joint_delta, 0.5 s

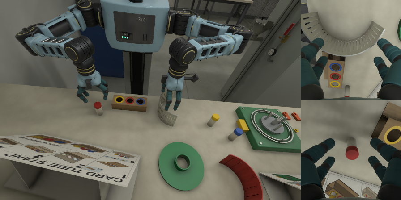R joints 74 42 -68 112 -98 104 139, 433 -140 105, 0 0 -100, -30 95 0, 57, tips 18 -34 131, 19 40 131, -19 41 132, -19 -39 131. L joints 97 53 -90 113 -84 93 67, 435 183 130, 0 -1 -100, 99 11 0, 88, tips 18 52 131, 19 -52 131, -19 -52 131, -19 52 131. Torso joints 669. Base. Camera 842 79 574, -66 4 -75, -3 100 8

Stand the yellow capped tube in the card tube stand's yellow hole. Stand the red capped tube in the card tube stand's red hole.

R523461475439496491463486t500506500i500487500m500488499r500512499 L492648504436479522327499t500500500i500501500m500500500r500500500 T503 B500500500
